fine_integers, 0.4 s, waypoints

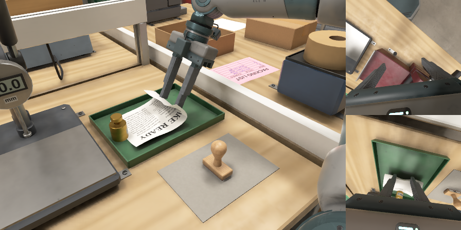R 330 -703 48, 34 27 -90, -75 65 -9, 50. L 678 -79 245, 0 0 -100, 0 100 0, 128. Camera 213 -121 409, 16 -81 -57, -98 -17 -3
32981,-70312,4823,-11435,24473,1399,4988,67754,-7925,24502,16,-31385,-34,12800

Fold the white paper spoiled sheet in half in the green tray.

33419,-69753,5269,-11174,23847,1985,4987,67753,-7916,24504,18,-31384,-41,12800
